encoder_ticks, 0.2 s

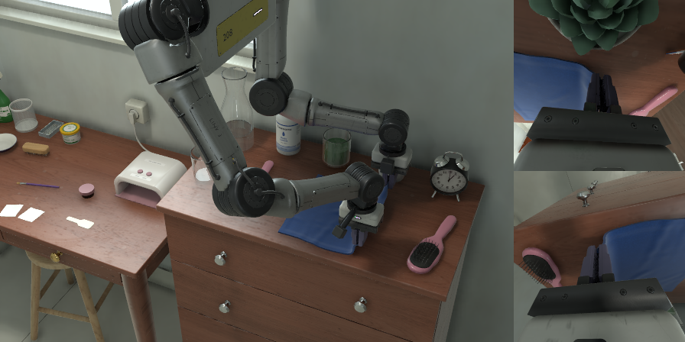R joints 30 8 -75 72 -149 75 -30, 388 16 1009, 2 0 -100, -100 -7 -2, 4. L joints -3 -10 15 91 -9 -84 79, 370 255 1009, 3 0 -100, 100 8 3, 5. Torso joints 752. Base. Camera 818 -1143 2173, -41 67 -62, 86 51 -3
2386,2134,1198,2867,348,2902,1704,4,2017,1932,2220,3080,1947,1092,2952,5,752,0,0,2048

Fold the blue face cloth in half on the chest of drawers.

2380,2182,1153,2999,327,2944,1789,4,1947,1928,2199,3190,1957,1068,2954,4,752,0,0,2048
